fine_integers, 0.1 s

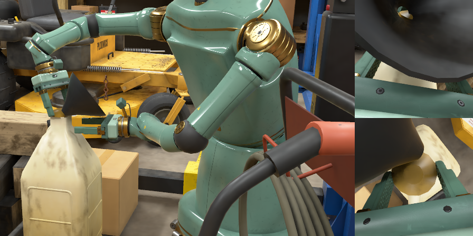R 558 -298 615, -13 39 -91, 95 32 0, 65. L 503 -256 568, 79 -62 -4, -62 -79 0, 84. Camera 1112 1127 1054, -55 -78 -29, -82 57 4
55801,-29792,61452,-16274,-22542,-3439,6533,50334,-25551,56789,18756,-6450,18059,8391

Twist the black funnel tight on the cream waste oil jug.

55904,-29792,61768,-14694,-23462,-3150,5560,50283,-25530,56807,18765,-6451,18066,8391
